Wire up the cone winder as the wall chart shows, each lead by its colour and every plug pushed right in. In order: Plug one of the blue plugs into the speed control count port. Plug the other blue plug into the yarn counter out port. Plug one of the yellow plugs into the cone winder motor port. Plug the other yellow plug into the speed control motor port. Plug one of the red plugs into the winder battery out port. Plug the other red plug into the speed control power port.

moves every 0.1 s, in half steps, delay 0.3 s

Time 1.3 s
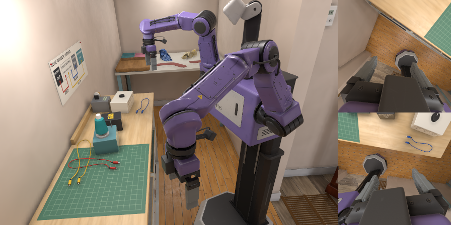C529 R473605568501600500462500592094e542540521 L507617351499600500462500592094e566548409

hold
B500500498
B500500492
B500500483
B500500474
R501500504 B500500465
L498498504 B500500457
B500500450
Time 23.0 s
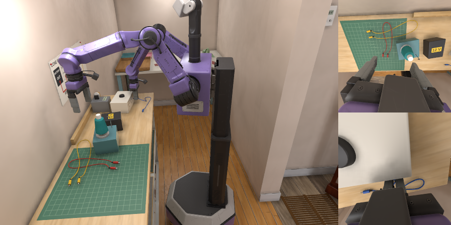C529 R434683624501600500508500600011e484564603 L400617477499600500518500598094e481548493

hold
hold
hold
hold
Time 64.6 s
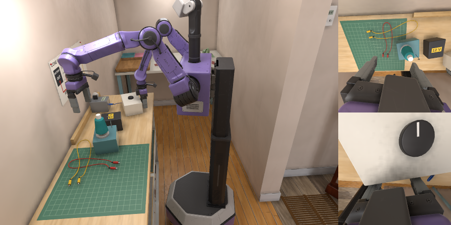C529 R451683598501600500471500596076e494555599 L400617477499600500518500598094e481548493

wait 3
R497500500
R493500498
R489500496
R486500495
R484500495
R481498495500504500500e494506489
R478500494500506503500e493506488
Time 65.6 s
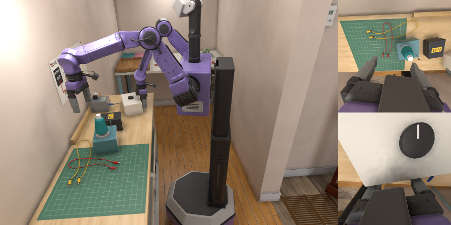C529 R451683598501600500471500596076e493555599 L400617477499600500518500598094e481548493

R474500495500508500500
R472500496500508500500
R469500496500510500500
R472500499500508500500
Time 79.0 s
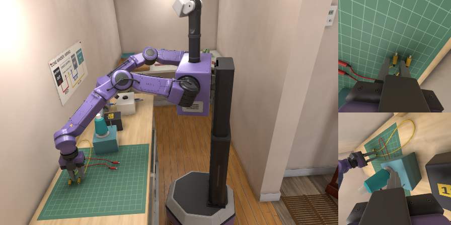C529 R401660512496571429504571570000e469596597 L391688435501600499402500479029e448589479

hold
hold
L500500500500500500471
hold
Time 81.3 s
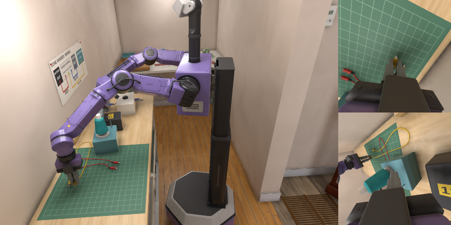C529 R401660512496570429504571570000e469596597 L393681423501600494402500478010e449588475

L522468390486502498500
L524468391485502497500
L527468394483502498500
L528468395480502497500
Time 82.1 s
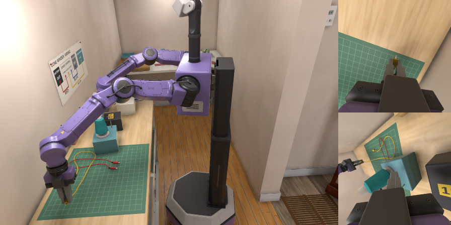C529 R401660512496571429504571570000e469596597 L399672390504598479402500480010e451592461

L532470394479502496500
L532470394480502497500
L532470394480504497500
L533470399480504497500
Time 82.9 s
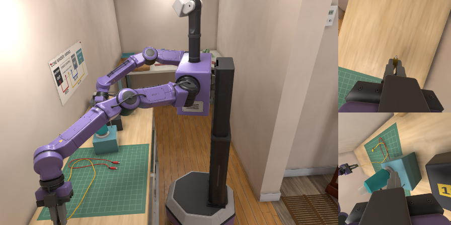C529 R401660512496571429504571570000e469596597 L409662359507591460402500482010e457598446

hold
hold
L500498500
hold
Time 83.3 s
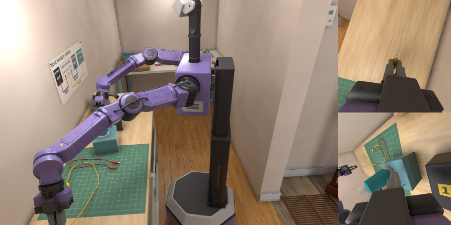C529 R401660512496571429504571570000e469596597 L412660351508589455401500483010e460601441

hold
R500500500 L509498515503504500500e484476525
R500502497 L520498533507508500500
R500502497 L535496556510514500500
R500504497 L547492575513518500500
R500504497 L555492589514520499500
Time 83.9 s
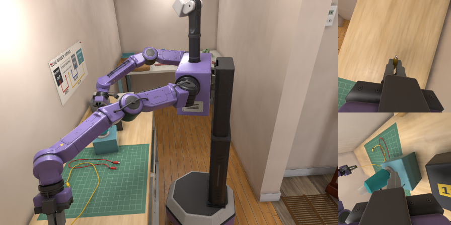C529 R401660512496571429504571570000e469596597 L412660351508589455401500483010e460601441

R501504494 L559492596516522498500
R500504493 L558496599518522497500
R500504493 L557498600520524497500
R499504496 L555500601520524497500e527422552
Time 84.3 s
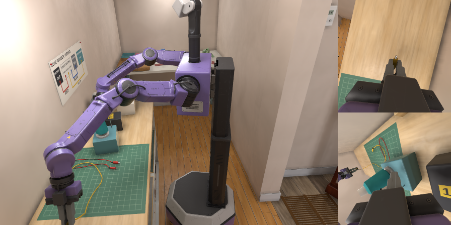C529 R400661511496571429504571570000e469597597 L417660361503591459400500491010e456587453

R502506496 L552500601520524497500
R502506496 L550500601519522498500
R502506496 L545500602519522498500
R499506496 L542500601519524498500
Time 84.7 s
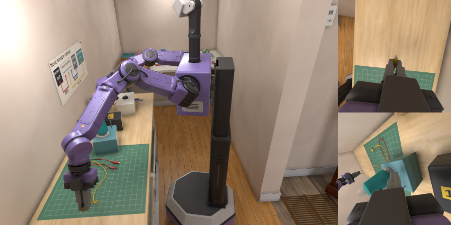C529 R400661510496571429504571570000e469597596 L426659375500594467400501503010e459573462

R499506496 L540500601519526498500
R499506496 L538502602518530497500
R500506497 L538504602514534495500
R500506497 L540506605512538493500
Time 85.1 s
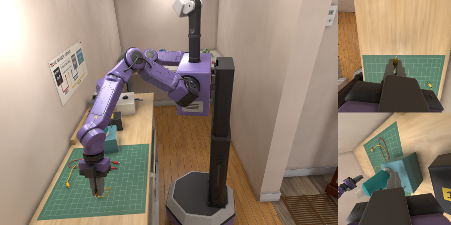C529 R401662509496571429504571570000e469598595 L433659390497597476401500515010e465563469

R500506497 L540508608510540493500
R500506497 L540510608510540493500e540464542
R500506497 L538512609510542493500e537468542
R499506498 L536516609510542493500e536472538
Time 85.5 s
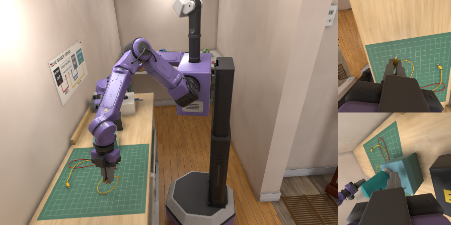C529 R401663509496571429504571570000e469599594 L438660406495599484405500531010e471555474

R499506498 L531516610511542494500e537474535
R499506498 L528520609511540494500
R502506499 L524520607511540494500
R502506499 L519522607510540493500
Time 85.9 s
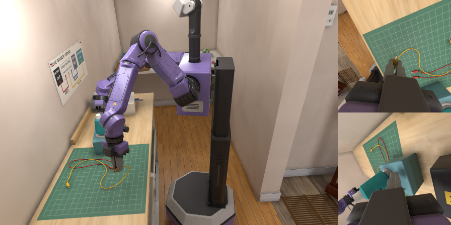C529 R401664508496571429504571570000e469600594 L444661422496599489414502551010e477550481

R500506500 L513520606510542493500
R500508500 L505522602508540494500
L498524600506540495500
R500508500 L494528598505538496500
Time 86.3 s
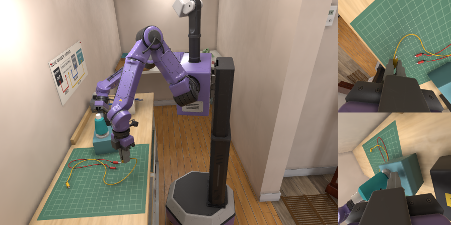C529 R401665508496571429504571570000e469600593 L448665438497600495426501568010e482547485

L490530599504538499500
R500506500 L488534600503536500500
R500506500 L485538602503536500500
R500508500 L482540602500536500500
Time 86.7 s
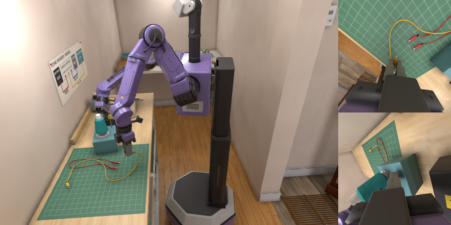C529 R401666508496571429504571570000e469601593 L448668454499600498442501582010e484546489

R500508500 L480542599500536500500
R500508500 L474538598501536502500
R500508500 L470536596503534500500
R500508500 L463530596503526500500e476526544
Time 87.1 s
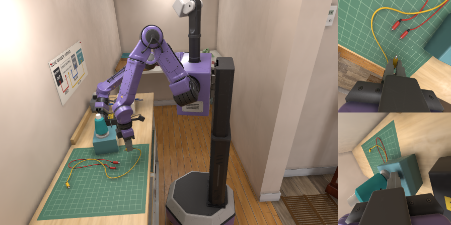C529 R400667508496571429504571570000e469602593 L446674469499600499459501591010e483547493

R500510500 L458526593503518500500
L456520581500512500500
R500512500 L459516564
L470510543500504500500
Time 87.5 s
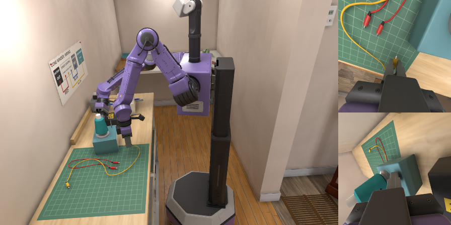C529 R400668508496570429504571570000e469602593 L442679483499600499475500597010e479550498

hold
hold
hold
hold
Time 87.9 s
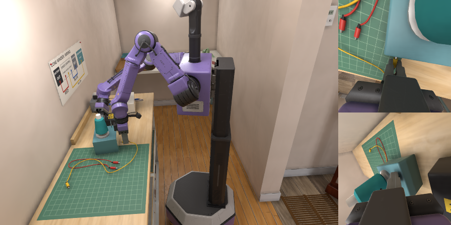C529 R400668508496570429504572570000e469603593 L436682494499600499480501598010e476554505

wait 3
L496502498
hold
hold
L496500498
hold
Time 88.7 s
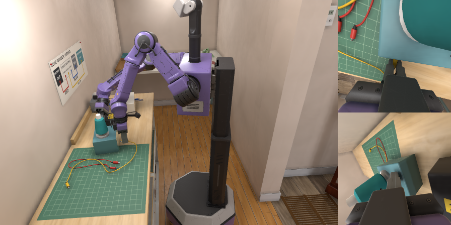C529 R400668508496570428504572570000e469603593 L436682495499600500481500598010e476555506

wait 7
L495502506
L494502512
L491502522
L489502529
L488502534
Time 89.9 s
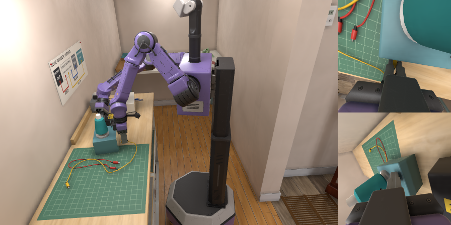C529 R400668508496570428504572570000e469603593 L435682495499600500481500598010e476555506

L487502535
L487502533e499504506
L488502527
hold
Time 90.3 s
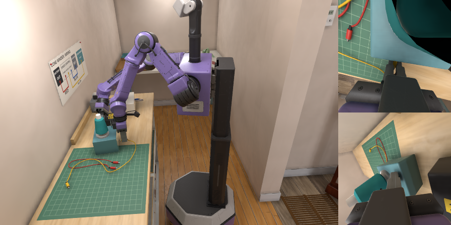C529 R400668508496570428504572570000e469603593 L434682499499600499481500598010e476556508

L495502509
hold
hold
hold
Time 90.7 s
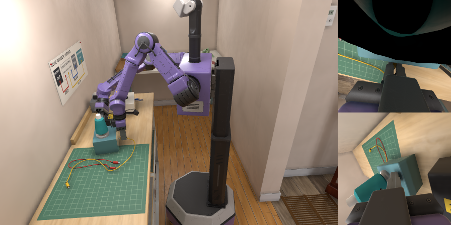C529 R400668508496570428504572570000e469603593 L433682503499600499481500598010e476556510

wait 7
L494500499
L492500499
L489500499
L489502499
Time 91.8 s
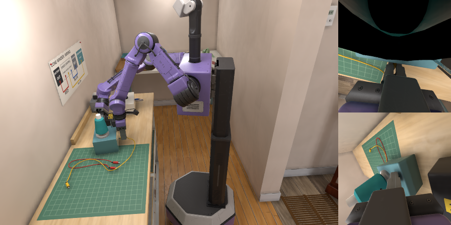C529 R400668508496570428504572570000e469603593 L432682503499600500481500598010e476556510

L489502499
L489502499
L487500500
L486500498
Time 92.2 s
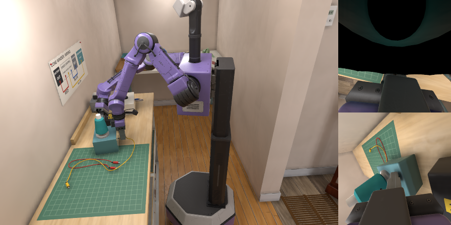C529 R400668508496570428504572570000e469603593 L431682503499600500481500598010e475557509

L486502498
L483502498501500502500
L483502498
L482502496
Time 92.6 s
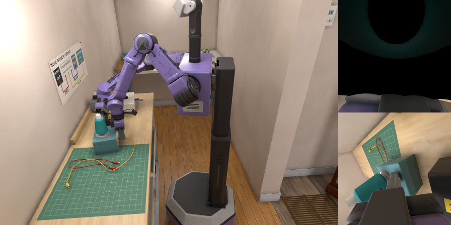C529 R400668508496570429504572570000e469603593 L430682503500600499481500598010e475557509

L482500496
hold
hold
hold
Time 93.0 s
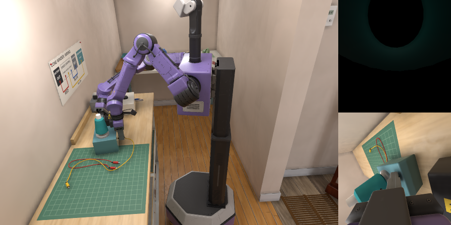C529 R400668508495570429504572570000e469603593 L429682503500600500481500598010e474557509

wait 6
L489500499
hold
L486502498
hold
hold
L485502497
hold
hold
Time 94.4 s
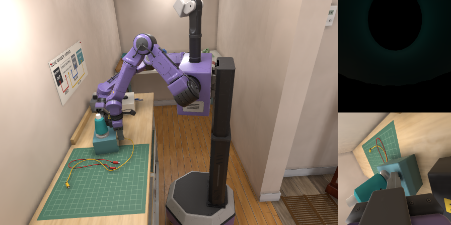C529 R400668508495570428504572570000e469603593 L429682503500600500481500598010e474558509

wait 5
L486502498
L489502499
L492502499
L496502501
L497502500
L500502500
hold
hold
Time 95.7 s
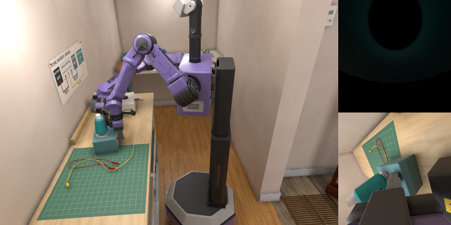C529 R400668508495570429504572570000e469603593 L429682503500600500481500598010e474558509

hold
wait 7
L500502500500500500524
hold
hold
